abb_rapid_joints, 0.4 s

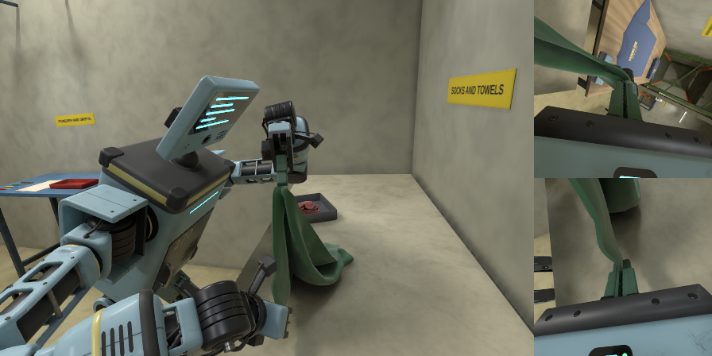R joints 104 79 -73 119 122 -55 -52, 457 -251 911, 16 74 -65, 98 -20 2, 3. L joints 123 1 -51 92 -98 75 99, 467 -169 1165, 16 -80 -57, 10 -56 82, 3. Torso joints 332. Base. Camera 595 -671 1326, -29 92 -28, 96 28 -9
T_ROB_R: MoveAbsJ [103.7,79.3,-72.7,118.6,122.3,-54.7,-51.6], vmax, fine, tool0;
T_ROB_R: g_MoveTo 2.7;
T_ROB_L: MoveAbsJ [122.9,1.4,-50.6,91.6,-98.2,75.1,99.2], vmax, fine, tool0;
T_ROB_L: g_MoveTo 2.6;
Set_torso [332.4];
Set_base [0.0,0.0,0.0];

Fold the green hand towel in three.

T_ROB_R: MoveAbsJ [116.5,75.1,-71.4,120.6,110.8,-58.1,-39.6], vmax, fine, tool0;
T_ROB_R: g_MoveTo 0.4;
T_ROB_L: MoveAbsJ [127.8,6.7,-50.0,94.2,-101.8,78.6,103.5], vmax, fine, tool0;
T_ROB_L: g_MoveTo 0.0;
Set_base [0.1,0.1,0.0];
